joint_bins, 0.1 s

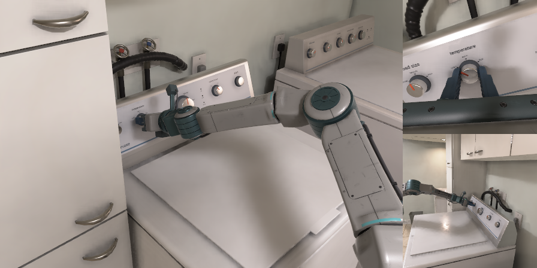R joints 44 68 60 81 29 -23 -68, 860 -117 119, 93 0 -38, -8 -98 -20, 29. Torso joints 580. Camera 41 429 687, 61 -59 -53, -68 -73 3

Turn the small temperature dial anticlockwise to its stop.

128 128 126 129 119 128 124 58 128
